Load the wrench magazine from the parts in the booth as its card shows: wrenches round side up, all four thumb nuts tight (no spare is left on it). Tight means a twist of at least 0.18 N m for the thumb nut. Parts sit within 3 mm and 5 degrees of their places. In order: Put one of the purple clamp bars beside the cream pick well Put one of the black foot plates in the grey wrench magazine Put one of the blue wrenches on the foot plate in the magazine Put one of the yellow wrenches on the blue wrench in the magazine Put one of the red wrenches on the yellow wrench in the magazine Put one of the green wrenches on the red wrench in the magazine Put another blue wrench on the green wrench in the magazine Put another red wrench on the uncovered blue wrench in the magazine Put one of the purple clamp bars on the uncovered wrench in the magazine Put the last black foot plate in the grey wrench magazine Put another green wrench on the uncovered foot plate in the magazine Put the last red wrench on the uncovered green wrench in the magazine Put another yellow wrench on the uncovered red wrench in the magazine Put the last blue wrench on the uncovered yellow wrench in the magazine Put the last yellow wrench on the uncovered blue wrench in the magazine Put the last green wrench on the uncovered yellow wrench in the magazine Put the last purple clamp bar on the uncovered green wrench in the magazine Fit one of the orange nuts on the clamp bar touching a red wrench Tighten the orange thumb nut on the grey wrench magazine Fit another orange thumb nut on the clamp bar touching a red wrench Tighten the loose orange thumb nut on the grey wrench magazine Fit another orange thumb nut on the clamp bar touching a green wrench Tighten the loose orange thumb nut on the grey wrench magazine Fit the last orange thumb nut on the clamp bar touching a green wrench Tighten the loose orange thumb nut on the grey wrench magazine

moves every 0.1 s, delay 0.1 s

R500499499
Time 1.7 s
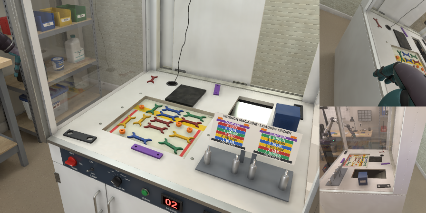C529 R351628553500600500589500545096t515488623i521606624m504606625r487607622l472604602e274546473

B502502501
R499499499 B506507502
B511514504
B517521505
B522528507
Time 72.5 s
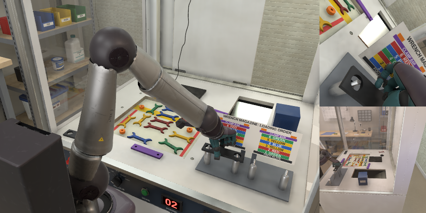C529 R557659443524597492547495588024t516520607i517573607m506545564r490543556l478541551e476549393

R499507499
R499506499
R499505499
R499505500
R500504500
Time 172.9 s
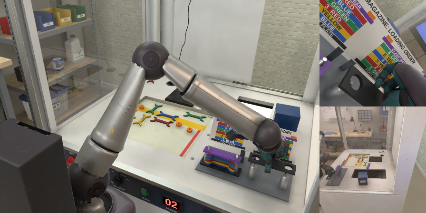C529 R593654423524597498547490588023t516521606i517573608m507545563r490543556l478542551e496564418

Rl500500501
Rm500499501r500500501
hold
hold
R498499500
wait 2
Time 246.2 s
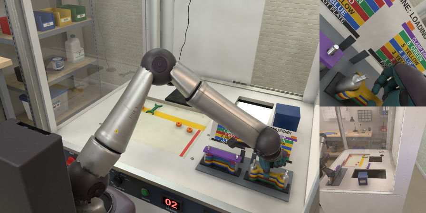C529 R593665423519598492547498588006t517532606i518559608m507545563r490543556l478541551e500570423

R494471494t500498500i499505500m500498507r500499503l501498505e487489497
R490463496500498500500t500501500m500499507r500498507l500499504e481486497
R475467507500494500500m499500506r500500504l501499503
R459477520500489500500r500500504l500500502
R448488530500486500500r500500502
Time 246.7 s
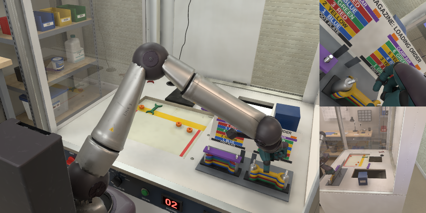C529 R590654423519598493545498589012t517528607i517566608m507543572r490541562l478540556e494565421

R444495533500484500500m500500501r500500502l500500502
R442500532500483500500i500499500r500500502e464482490
R441503531500483500500l501500502e465484489
R442504532500483499500r500499501e468485487
R442504533500483500500e470487485
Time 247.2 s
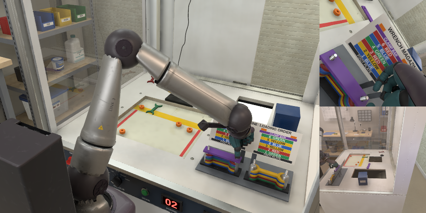C529 R566651437521598497523498597011t517528607i517566608m506543574r490541565l478539558e477556417

R442504534500482500500
R443504534500483500500
R445505537500483500500
R448506541500483500500
R454508547500483500500
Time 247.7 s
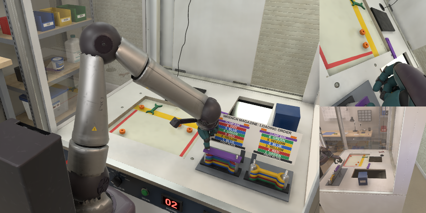C529 R542653452522598503498498600011t517528607i517566608m506543574r490540566l479540559e465550410

R460508551501483500500
R467509555501483499500e499508524
R472510558501483499500
R476511561501483500500
R478512561501483500500
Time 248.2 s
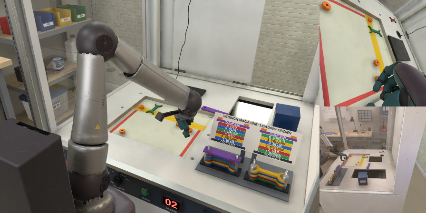C529 R524658478521597509470498595011t517528607i517566608m506543574r490540566l479540559e464553418

R479512561501483500500
R479512561501483499500
R478512560501483500500
R478512559501483500500e505526537
R478511559502483500500e504528537
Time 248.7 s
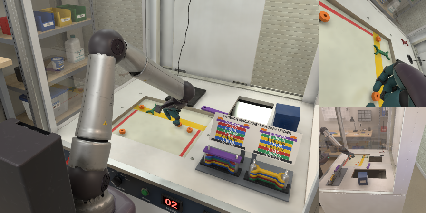C529 R516663503519597514449498586011t517528607i517566608m506543574r490540566l479540559e467560431

R478511559502483500500
R479511560502483500500
R479512560501483499500
R479512560501483499500
R478511559501483500500
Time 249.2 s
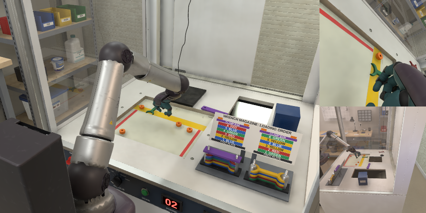C529 R507668530515597519428497570011t517528607i517566608m506543574r490540566l479540559e469574447

R480510557501484500500
R481509553502485500500e510553531
R485508544502488500500
R488506533502491500500
R493502519
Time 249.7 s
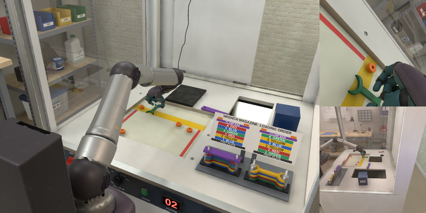C529 R498673554510597523414497551011t517528607i517566608m506543574r490540566l479540559e473595461

hold
R499499501
hold
hold
hold
hold
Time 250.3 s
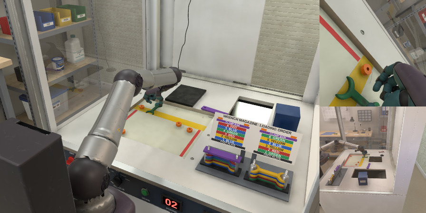C529 R496674560509597524412497547011t517528607i517566608m506543574r490540566l479540559e475601463

R501499498
R502499497
hold
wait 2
R500504499
R500509499
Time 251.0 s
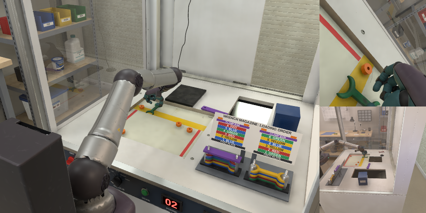C529 R496674559509596525412496547011t517528607i517566608m506543574r490540566l479540559e475601463

R500515499
R500517499
R500516499
R500513499
R500508499
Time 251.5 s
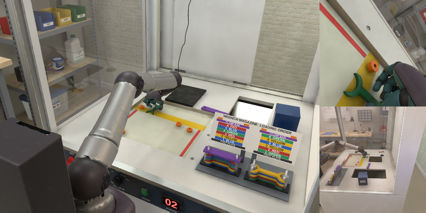C529 R496680559509597524412497548011t517528607i517566608m506543574r490540566l479540559e476603464

hold
hold
Rt501504500i501495500
R501502499
Rt500504500i500495500
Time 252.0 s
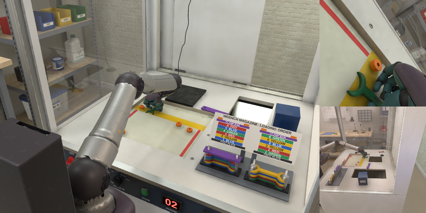C529 R496681559509596525412496547008t517530606i518563608m506543574r490540566l479540559e476604464

Ri500495500
Rt500502500
R501501499t500502500i500496500
R501499498t500500499i500499499
R501497498t501503498i501496498m500500498r500500498l500500498
R501492498t501507496i501493496m500500497r500500497
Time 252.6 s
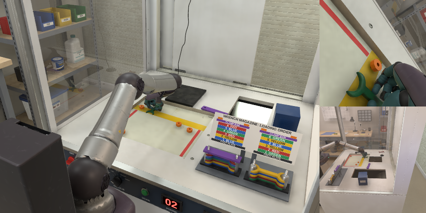C529 R496681560509597524412496547004t517533606i518559607m506543574r490540566l479540559e476604464

R501485499m500500497l501500497
R501478499t500506498i501493498m500500497r500500497
R501475499t500503499i501496499m500500497r500500497l501501498
R501481499m500500497l500500498
Ri501496498m500500497r500500497l500500498
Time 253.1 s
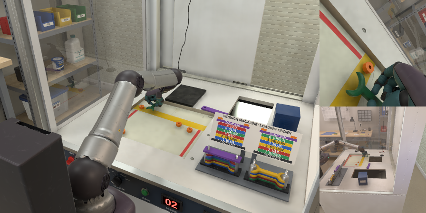C529 R497675560509596525412497547003t518533606i518558608m506543569r490540561l479540555e476602463

Rt500504498i500495498m500500497l500500498
hold
Ri501495498m500501498r500501498l500501498
hold
R502498492500501500500
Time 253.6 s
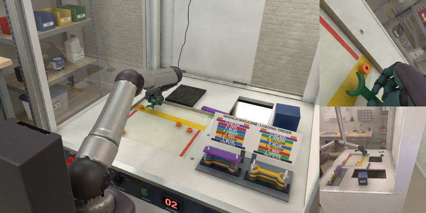C529 R497673560509597524412497547003t517533607i518558608m506544565r491541558l479541552e476601463

R506496482500504500500i501495497r499501499
R510491468500508500500e489465486
R515487455500512500500e486453478
R518485444500515500500t501505497i501494497m500500499r500501499l500501500e486448471
R521484437500517500500t501506497i501493496e488448466
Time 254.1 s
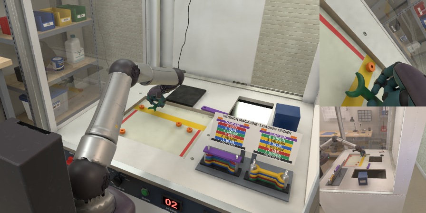C529 R500670549512596524417496556003t517533607i519558608m506544564r490542557l479541552e473590458

R521484434499517501500t501507497i501492496m500501499r500501499
R521484433499517500500t500508496i501491495l500500499
R522485433499517500500t501510495
R522485433499518500500i502490495
R523485434499518501500e492469461
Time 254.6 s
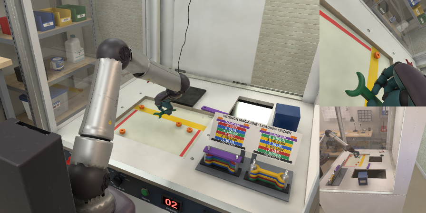C529 R510663517518597519437496577004t518533607i518558608m506545563r490543556l478542551e468566438

R523485435500518501500e492473462
R523486436500518500500e492476463
R522485436499517500500
R521485436499517500500
R521485436499518501500
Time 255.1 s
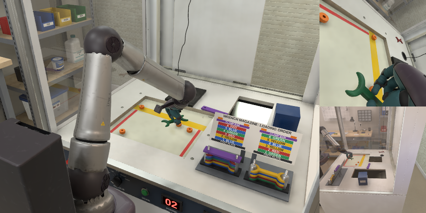C529 R520657489522597514459496591004t518533607i518558608m506545563r490543556l478542551e464554421

R522487436500518500500
R526489436500518500500
R531491439500517500500
R537492443499518501500
R542493448499518501500e504499495
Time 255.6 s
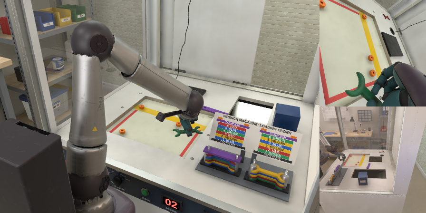C529 R530652465524597509483495598004t518533607i518558608m506545563r490543556l478542551e462550408

R548495453499518500500t500509495i502491495e510503506
R553497458500517500500t500506497i501494496m500500499r500501500e517506515
R557498462500517500500t500505497i501495497e523509519
R559499464500518500500m500499500e528512522
R561499465500518500500l501500501e531514522
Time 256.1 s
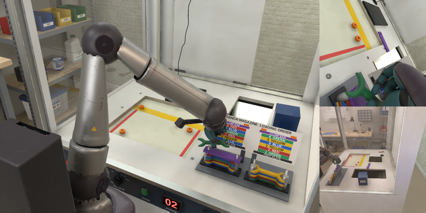C529 R552651445524597502509495599004t518533607i519558608m506545562r490543556l478542551e468551410

R562500466500518500500t500504498m500500501e535517521
R562500466500518499500e537519519
R561501466500517499500t500505497i500494496
R557503467500517499500t500506497i500493496
R550505472500514500500t500507496i501492495
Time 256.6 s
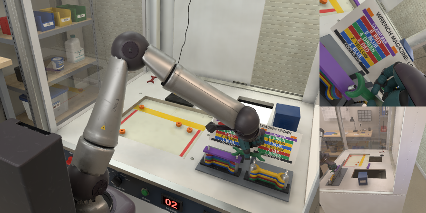C529 R579651430524597496535496593004t518533607i518558608m506545563r490543556l478542551e483558419

R539506479500510500500t501508496i502491495m500500499
R526505487t501509495
R513502493500502499500t501508496l500500499
Rt500505498i501494497
R500499499t500504498i501495497
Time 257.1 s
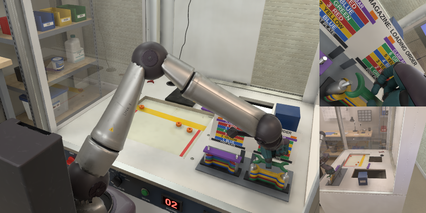C529 R593653423523597493546496589004t518533607i519558608m506545562r490543556l478542551e495565421

Rm500500501l500500501
hold
Rr500499500
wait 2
R498499500
hold
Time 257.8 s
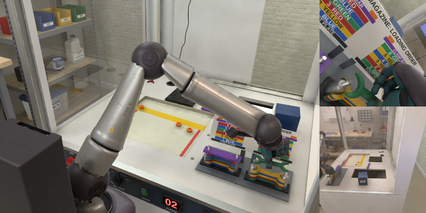C529 R593653423523597493546496589004t518533607i519558608m506545563r490543556l478542551e495565421

hold
hold
R500507500500503502500
R501514500501505503500e507509508
R501520501
R501520500
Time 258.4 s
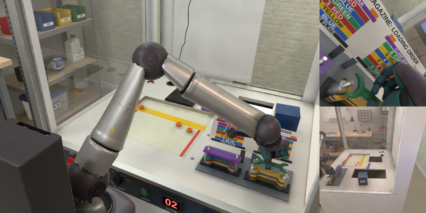C529 R593656424521598493549496587004t518533607i519558608m506545563r490543556l478542551e496567423

R500517499500501501500
R500513499
hold
R499503500
hold
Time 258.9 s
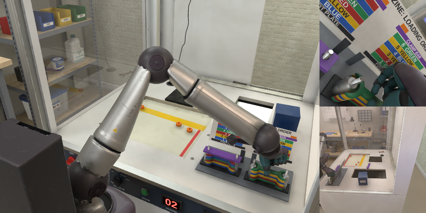C529 R593662424520598492550497586004t518533607i519558608m506545563r490543556l478542551e499569423

hold
Rt500502499i500497499
Rt500500501i500499500
R500500499t500498500i500502500
R500499498t500495500i500505500
R499493496t500494500i499508500m500499503r500499502l500499501
R496485494t500496500m500499506r500499504l501497503
R491472494t500499500i499503500m500500506l500499503
